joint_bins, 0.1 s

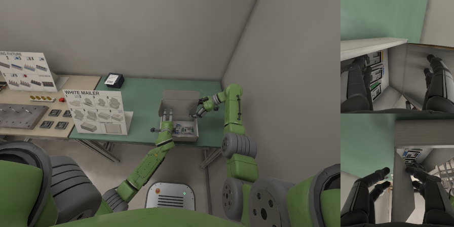R joints 10 9 57 26 90 -125 -143, 566 -102 997, -3 73 -69, -100 -4 0, 33, tips 18 -23 147, 18 26 147, -18 44 146, -18 -26 147. L joints -35 -27 28 99 -16 -66 -118, 506 46 949, 81 1 -58, 58 2 81, 126, tips 18 74 146, 18 -73 146, -18 -71 149, -18 74 147. Torso joints 810. Base. Head 4 56. Camera 99 5 1644, 56 4 -83, 7 -100 0

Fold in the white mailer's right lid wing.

128 129 126 127 130 128 127 48 128 130 128 128 127 128 128 128 128 128 129 128 128 128 128 128 128 128 128 255 128 128 128 128 128 128 128 128 128 128 128 128 128 128 128 128 128 128
